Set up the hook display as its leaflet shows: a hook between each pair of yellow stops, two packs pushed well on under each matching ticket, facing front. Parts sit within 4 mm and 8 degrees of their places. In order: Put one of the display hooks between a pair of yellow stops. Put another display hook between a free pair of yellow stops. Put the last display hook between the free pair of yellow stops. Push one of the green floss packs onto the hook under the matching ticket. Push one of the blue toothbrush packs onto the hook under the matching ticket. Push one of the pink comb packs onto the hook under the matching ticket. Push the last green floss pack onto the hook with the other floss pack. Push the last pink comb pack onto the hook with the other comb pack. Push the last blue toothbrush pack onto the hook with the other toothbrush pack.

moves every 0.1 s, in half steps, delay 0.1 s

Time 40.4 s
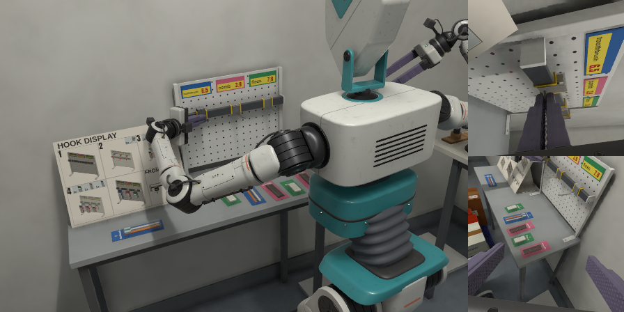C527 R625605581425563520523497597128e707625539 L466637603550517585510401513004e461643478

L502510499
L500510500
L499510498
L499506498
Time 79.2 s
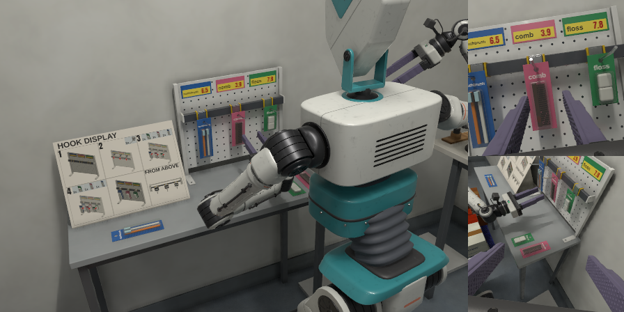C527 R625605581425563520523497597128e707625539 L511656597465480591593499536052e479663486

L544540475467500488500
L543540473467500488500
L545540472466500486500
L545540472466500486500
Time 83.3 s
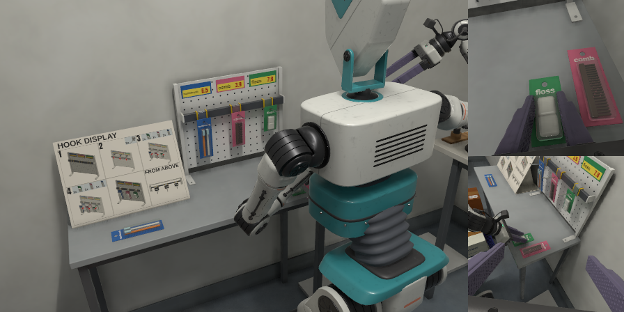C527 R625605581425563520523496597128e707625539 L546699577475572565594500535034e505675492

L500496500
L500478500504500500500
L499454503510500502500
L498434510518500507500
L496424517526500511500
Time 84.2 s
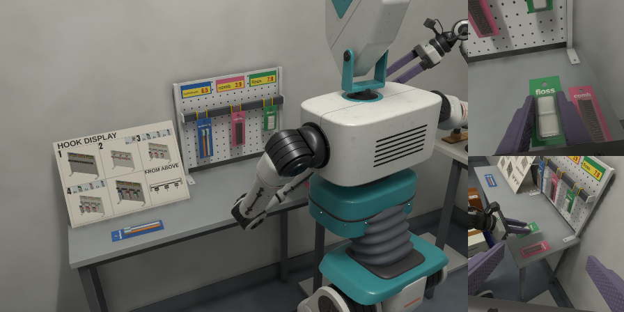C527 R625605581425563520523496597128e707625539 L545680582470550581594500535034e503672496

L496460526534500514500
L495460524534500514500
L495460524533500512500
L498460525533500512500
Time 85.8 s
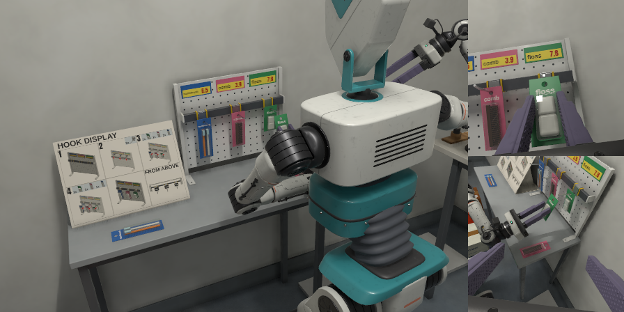C527 R625605581425563520523496597128e707625539 L541650601466463586593500536034e500665505

L497488508
L495474513
L494474518
L494482518
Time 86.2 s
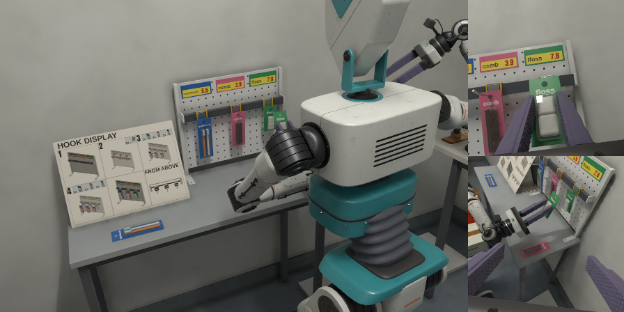C527 R625605581425563520523496597128e707625539 L540646604466463587593500536034e500664506

L494492516
L494502516
L494508518
L493508520
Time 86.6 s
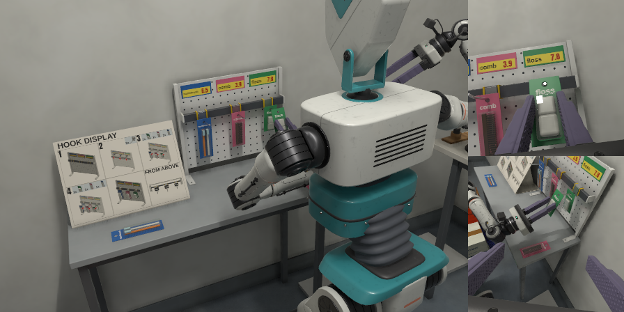C527 R625605581425563520523496597128e707625539 L539645607466463586593500537034e500663507

L492508521503500501500
L492506521508500503500e504490514
L493504518511500504500
L493504518511500504500
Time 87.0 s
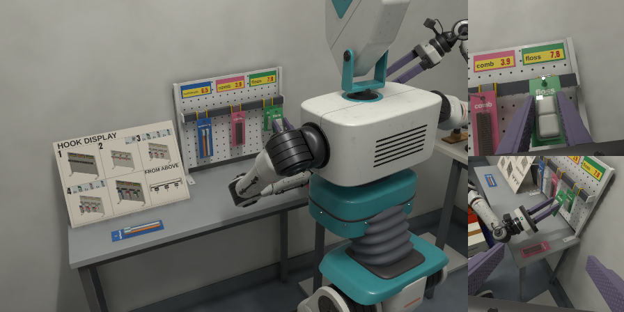C527 R625605581425563520523496597128e707625539 L537647612467459585593500537034e501662509

L493504518511500504500
L494504518511500504500
L493504518508500503500
L494504518503500503500
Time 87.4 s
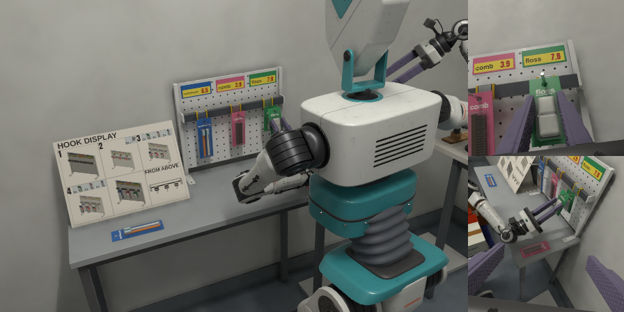C527 R625605581425563520523496597128e707625539 L536648616468451581593500537034e504661512

L496504511
L499502503500500500500
hold
L500502500
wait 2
L500502500500500500518
hold
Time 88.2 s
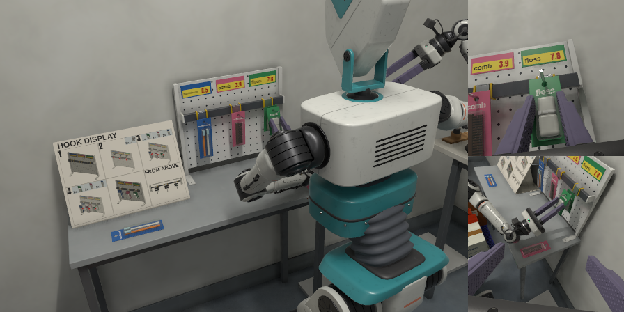C527 R625605581425563520523496597128e707625539 L535648617468449580593500537034e505660513

hold
hold
hold
hold
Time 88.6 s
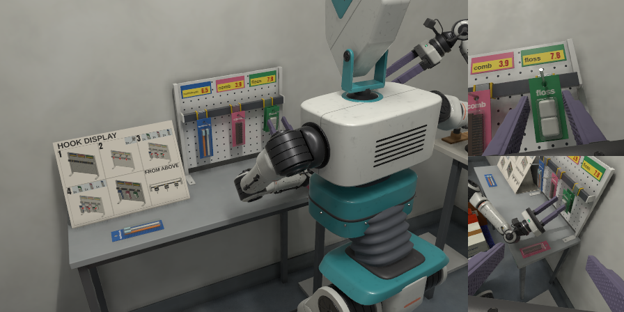C527 R625605581425563520523497597128e707625539 L535648617469449580593500537052e505660513

L503500492497500497500
L508502479489500496500
L514508466482500494500
L519514459477500492500
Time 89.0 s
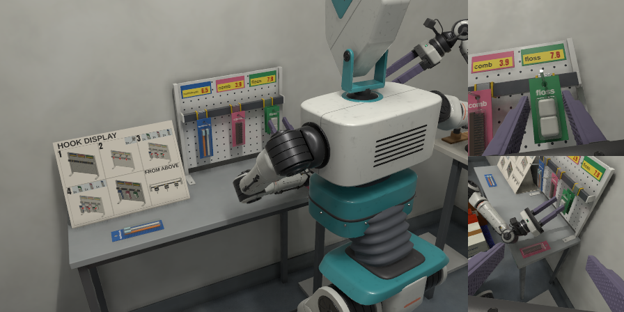C527 R625605581425563520523497597128e707625539 L536649615468453582593500537052e504661512

L522522465474500489500
L522530475470500487500
L521538482467500488500
L522538486467502488500e508508492
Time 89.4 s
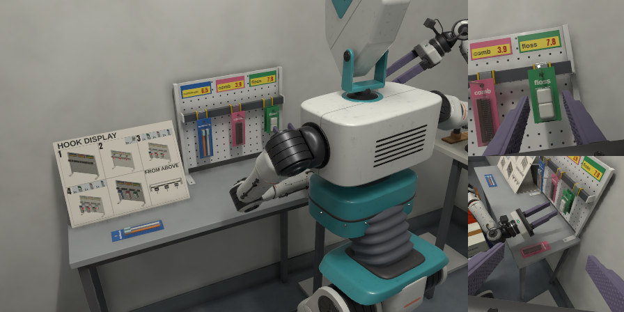C527 R625605581425563520523497597128e707625539 L541654607465476591593500536052e502666505

L523540488468502487500e509506496
L523540488468502487500
L522540486467502488500
L524540485467500488500
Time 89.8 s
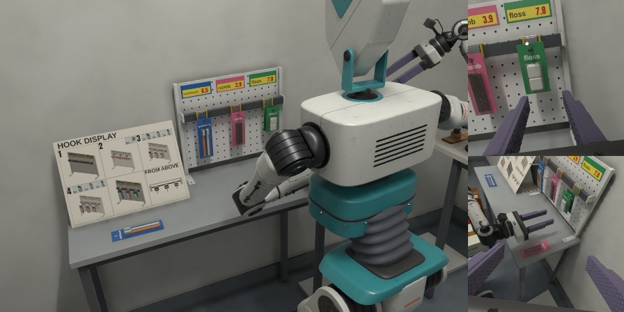C527 R625605581425563520523497597128e707625539 L546662605465499594594500535052e504667504

L524540485467500488500
L523542483467502488500
L523540483467502488500
L523538483467502488500
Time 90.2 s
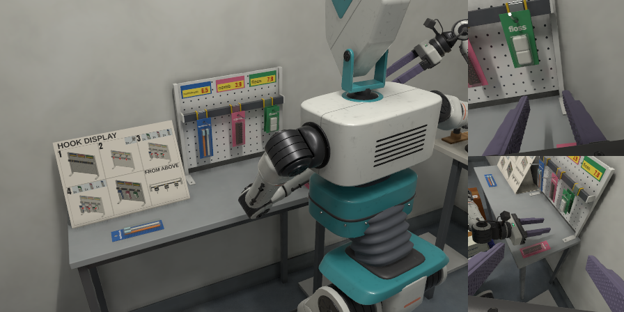C527 R625605581425563520523497597128e707625539 L551671601467526591594501534052e509669504

L525540483467502488500
L524540481467500488500
L524536481469500489500
L523534482471502488500
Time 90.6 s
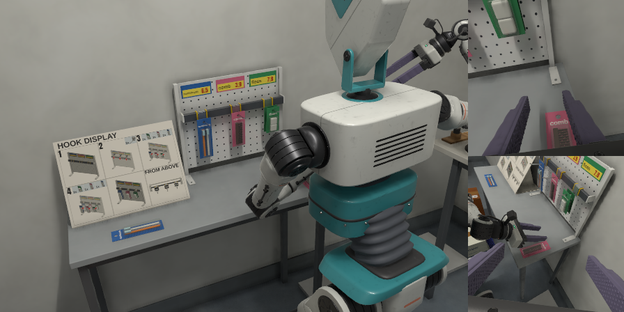C527 R625605581425563520523496597128e707625539 L556680597472551581595501533052e515669506

L519530483474502489500
L514522487480500493500
L509516492487500495500
hold
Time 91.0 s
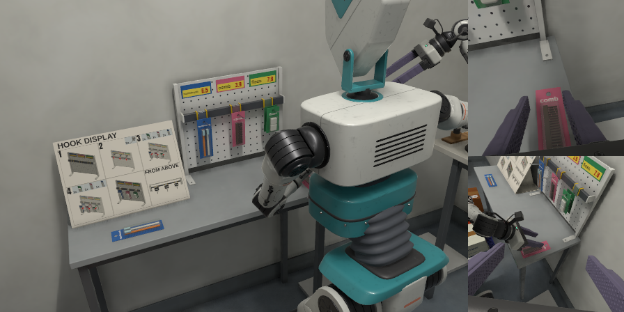C527 R625605581425563520523496597128e707625539 L560686594476567570595500532052e519669507

hold
hold
L498514505
L496532511
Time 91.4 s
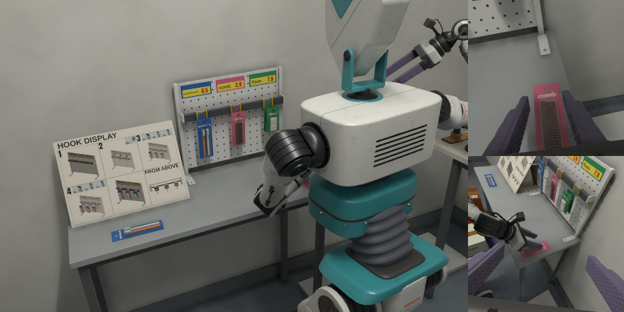C527 R625605581425563520523496597128e707625539 L561687593478569569595500532052e520669507

L496542515
L496544515
L497538512
L497528508
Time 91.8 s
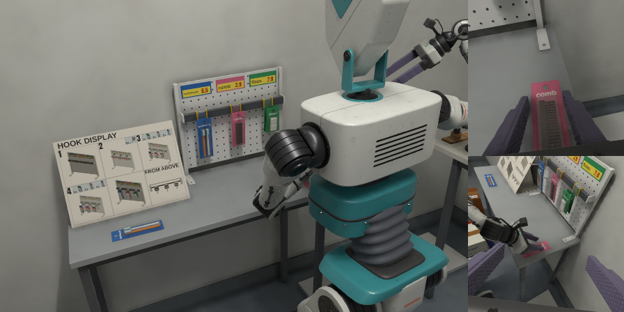C527 R625605581425563520523496597128e707625539 L560695596477569568595500532052e519670505

L497514503
hold
L500500500
hold
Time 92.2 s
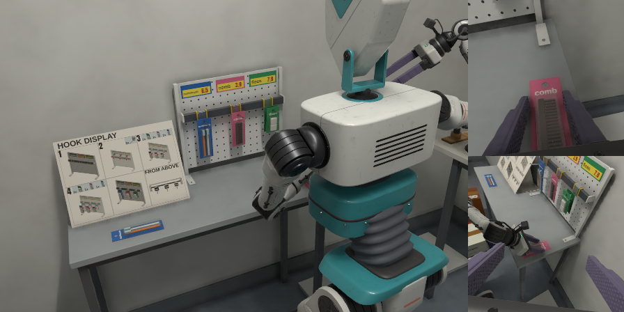C527 R625605581425563520523496597128e707625539 L560699597478569569595500532052e519671505

L500500500498500501476
hold
hold
hold
hold
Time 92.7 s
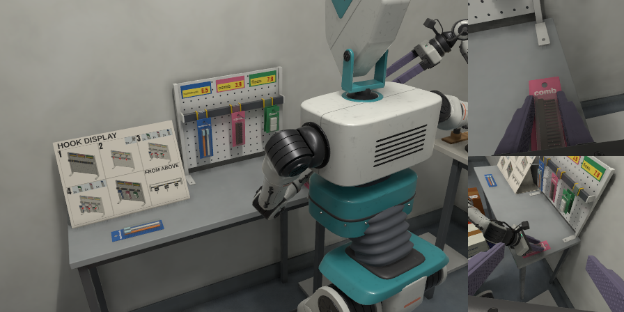C527 R625605581425563520523496597128e707625539 L560699597477570568595500532035e519671505

hold
L500496500
L500478500504500500500
L496456502510500502500
L485436500518500507500
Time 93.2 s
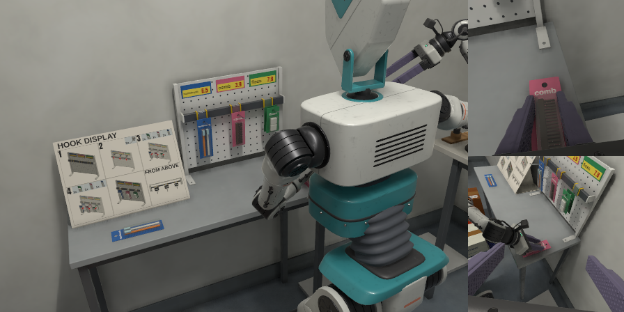C527 R625605581425563520523497597128e707625539 L560696597477568570595500531034e519670505

L470424496526498511500
L453432492531498511500
L441450488533498512500
L435458486533498512500
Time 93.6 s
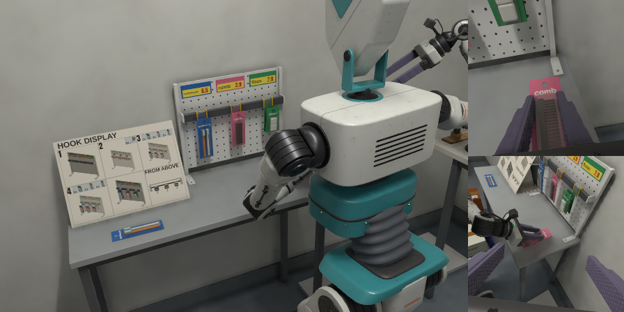C527 R625605581425563520523497597128e707625539 L552681596472551581595500532034e512670504

L437460486533498512500
L439460485533498512500
L438460483533498512500
L436460482534498514500
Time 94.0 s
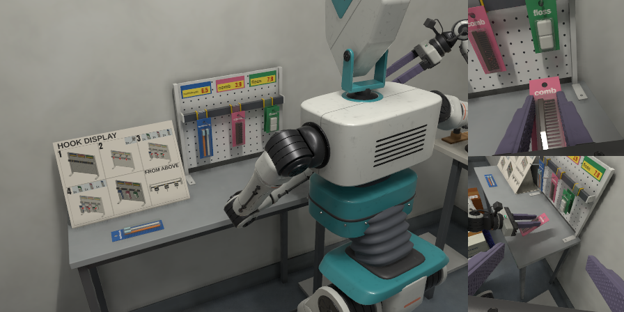C527 R625605581425563520523497597128e707625539 L538672593468526591594500533034e498670496

L436460482534498514500
L437458481535498511500
L439458480535498511500
L440458482533498512500
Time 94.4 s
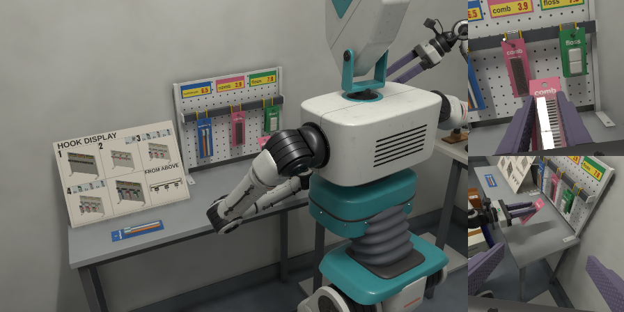C527 R625605581425563520523497597128e707625539 L524663588466499594594500534034e485667486

L441460484533498512500
L447460494533498512500
L459460505531498511500
L472466512523498508500
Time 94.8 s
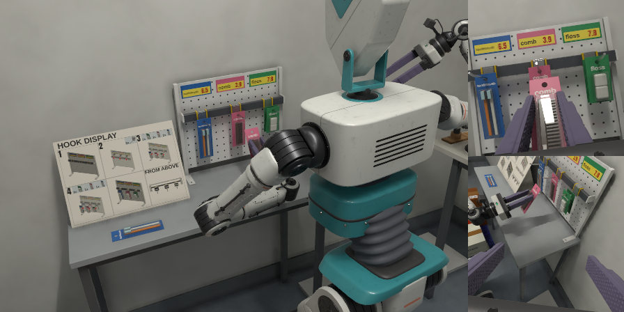C527 R625605581425563520523496597128e707625539 L512654586466472590594500535034e477663479

L485476515516498506500
L493488509
L499496503
hold
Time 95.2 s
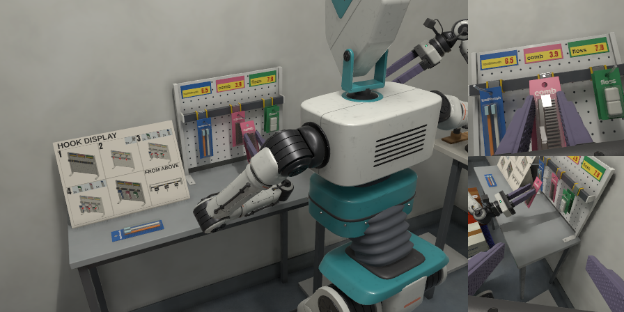C527 R625605581425563520523497597128e707625539 L509650588466462586593500536034e476662481

L500500500
L498498501
L496488506
L495476513
L494476518
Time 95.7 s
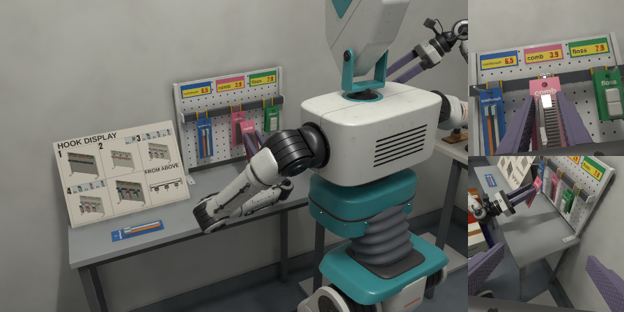C527 R625605581425563520523496597128e707625539 L509649589466463586593499536034e476662481

L494482518
L494492516
L494502516
L494508518
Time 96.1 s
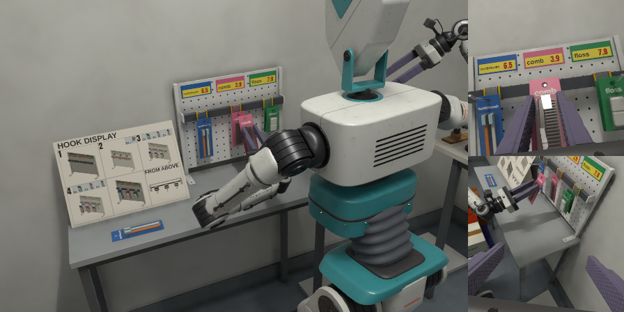C527 R625605581425563520523496597128e707625539 L507645593466463586593500536034e476661483

L493508520
L492506521503500503500
L492506521507500506500
L493506518511500504500
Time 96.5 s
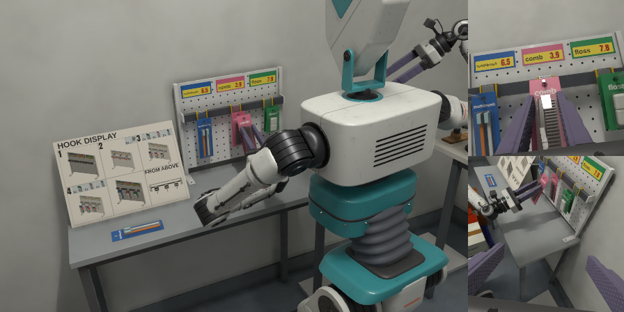C527 R625605581425563520523496597128e707625539 L506646597467461586593500536034e477661485

L493504518512500503500
L493504518511500504500
L493504518511500504500
L493504518508500503500
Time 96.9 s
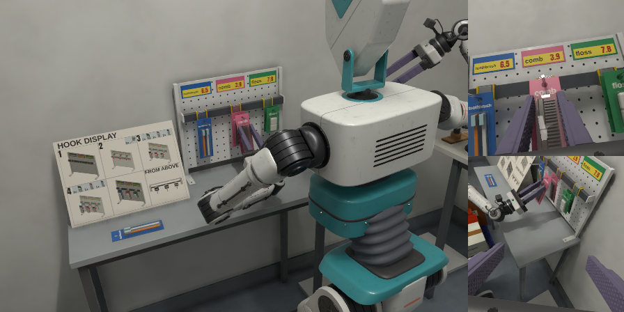C527 R625605581425563520523496597128e707625539 L504647601468453582593500536034e479661489

L494504518505500502500
hold
L499502503
hold
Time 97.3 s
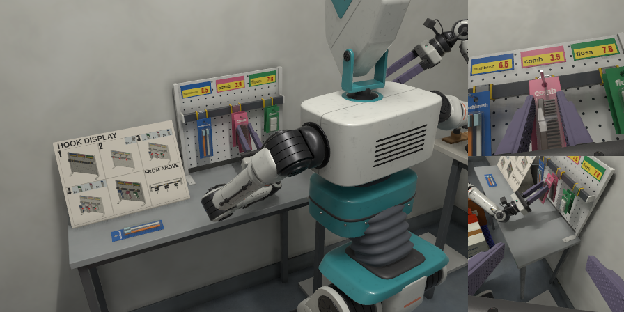C527 R625605581425563520523496597128e707625539 L503648604469448580593500536034e481661492

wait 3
L500504500
hold
hold
L500504500500500500518
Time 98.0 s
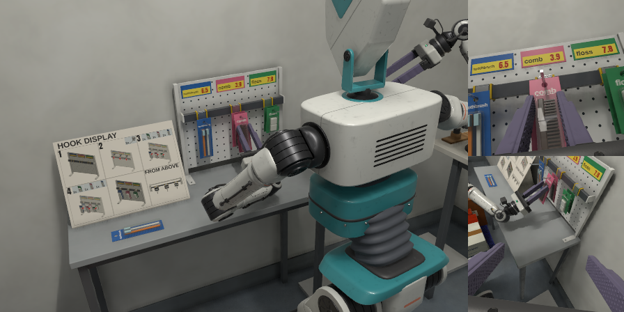C527 R625605581425563520523496597128e707625539 L503648605469448580593500536034e481661492

hold
L500504500497500499500
hold
hold
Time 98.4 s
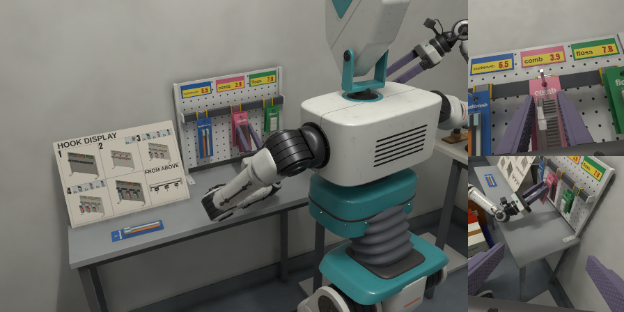C527 R625605581425563520523496597128e707625539 L503648605469449580593500536047e482661492

hold
L502500490497500499500
L509502475489500496500e482498479
L503508455483496490500e478500464
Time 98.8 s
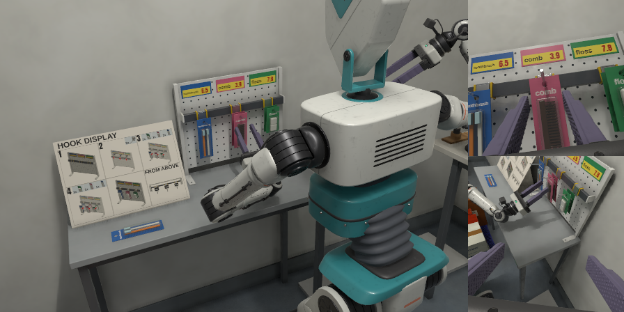C527 R625605581425563520523497597128e707625539 L503649603469451581593500536052e481661491

L486514443478490485500
L463520440481484480500
L439524444486478478500
L425526447490472476500
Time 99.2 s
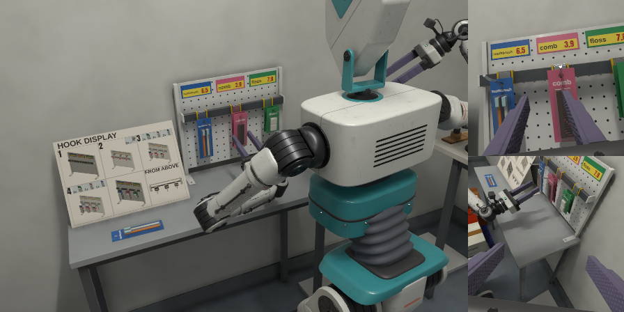C527 R625605581425563520523497597128e707625539 L498652591456468584589494544052e477662482

L421526449490470476500e494504470
L421526449490472476500e491498473
L421526447490472476500e491498473
L423528446490472476500
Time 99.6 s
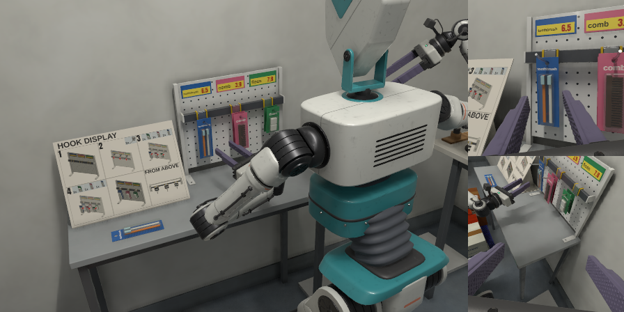C527 R625605581425563520523497597128e707625539 L481658579435485575576484563052e475663474

L424528445490470476500
L424528445490470476500
L424528445488472477500
L424528445488472477500
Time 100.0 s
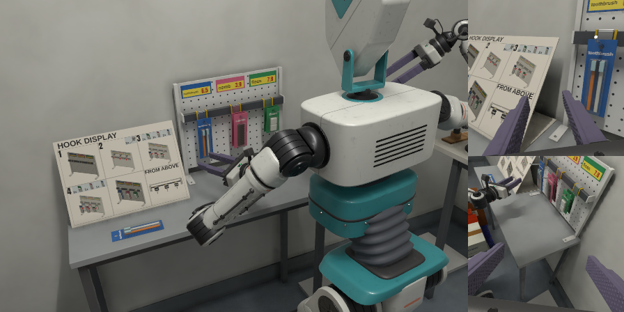C527 R625605581425563520523497597128e707625539 L464664567419504559557477579052e473662468

L426528445490472476500
L429528446490472476500
L431528445488472477500e485484489
L430528443488470477500
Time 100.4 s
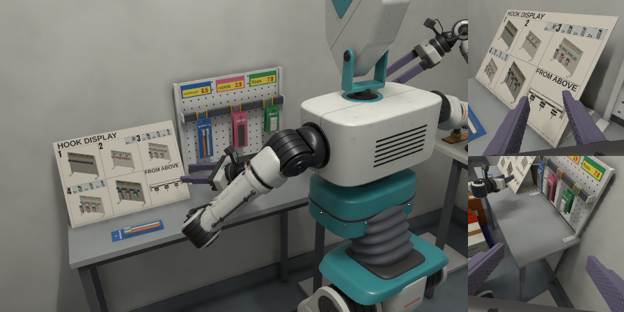C527 R625605581425563520523496597128e707625539 L448671555412523540535476591052e471660463

L430526443490470476500
L430528443490472476500
L432528442488472477500
L432526442487472475500
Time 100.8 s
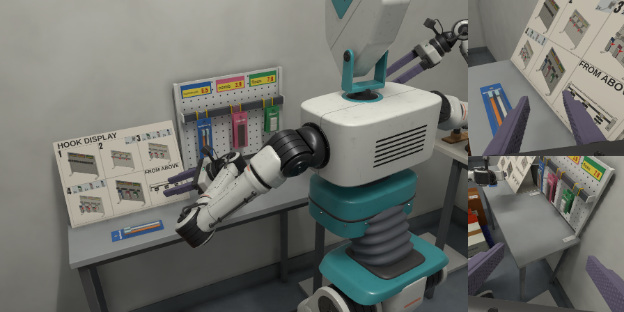C527 R625605581425563520523496597128e707625539 L433677542411542518511480597052e467657460

L433526444490472476500
L434526443490472476500
L434526443490472476500
L441522449491476478500
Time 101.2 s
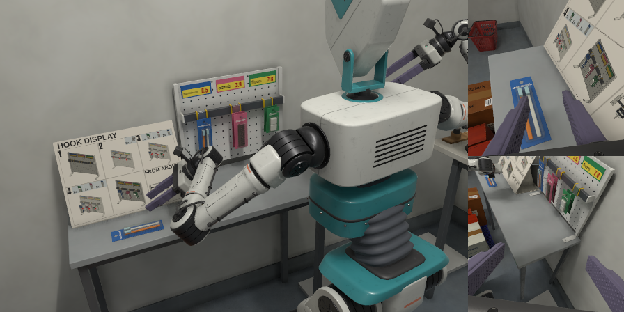C527 R625605581425563520523496597128e707625539 L418683530419558495486489598052e465653459

L454518459492480482500
L463514466492484486500
L466512471493486488500
L473508479496488491500
